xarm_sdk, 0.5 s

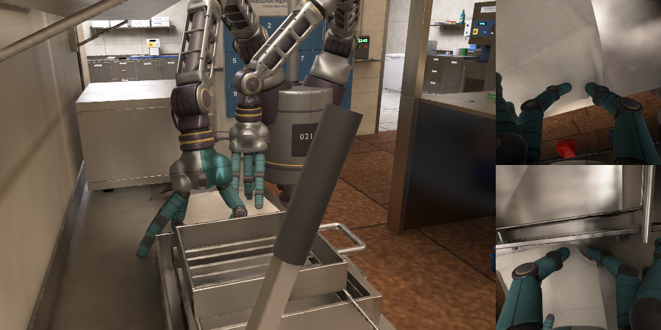R 785 -543 32, 22 6 -97, -12 -99 -9, 40, tips 0 -35 232, 37 163 207, 0 33 234, -37 164 206. L 471 -352 29, 1 0 -100, -94 34 -1, 31, tips 0 31 231, 37 -164 207, 0 -28 234, -37 -164 206. Camera 1651 -696 525, -91 26 -32, 28 96 -1
right.set_servo_cartesian([785.1, -543.2, 31.5, -174.9, -12.3, -8.1])
right.set_gripper_position(167)
right.move_thumb(0.0, -35.0, 231.6)
right.move_index(36.8, 163.5, 206.8)
right.move_middle(0.0, 33.0, 234.1)
right.move_ring(-36.8, 163.8, 206.3)
left.set_servo_cartesian([470.6, -352.0, 28.7, -179.7, 0.1, -110.0])
left.set_gripper_position(129)
left.move_thumb(0.0, 30.8, 231.1)
left.move_index(36.8, -163.5, 206.5)
left.move_middle(0.0, -28.2, 234.3)
left.move_ring(-36.8, -164.3, 206.5)

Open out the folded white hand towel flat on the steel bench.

right.set_servo_cartesian([784.8, -543.3, 28.9, -174.7, -12.2, -8.1])
right.set_gripper_position(192)
right.move_thumb(0.0, -35.6, 231.6)
right.move_index(36.9, 163.7, 206.6)
right.move_middle(0.0, 38.0, 237.1)
left.set_servo_cartesian([471.7, -351.4, 25.2, -179.2, 0.2, -110.0])
left.set_gripper_position(78)
left.move_thumb(0.0, 24.9, 231.2)
left.move_index(36.9, -163.8, 206.2)
left.move_middle(0.0, -20.9, 234.3)
left.move_ring(-36.9, -164.0, 206.1)
